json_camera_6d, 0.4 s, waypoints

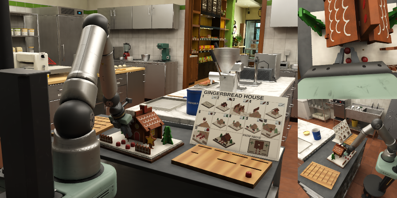R -105 171 1432, 29 77 57, 81 13 -58, 20. Base. Camera 525, 1 -98 -20
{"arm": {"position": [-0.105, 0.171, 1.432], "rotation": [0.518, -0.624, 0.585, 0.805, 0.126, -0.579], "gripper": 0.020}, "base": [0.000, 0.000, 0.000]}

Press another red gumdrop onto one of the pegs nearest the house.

{"arm": {"position": [-0.105, 0.190, 1.436], "rotation": [0.518, -0.624, 0.585, 0.805, 0.125, -0.580], "gripper": 0.000}, "base": [0.000, 0.000, 0.000]}
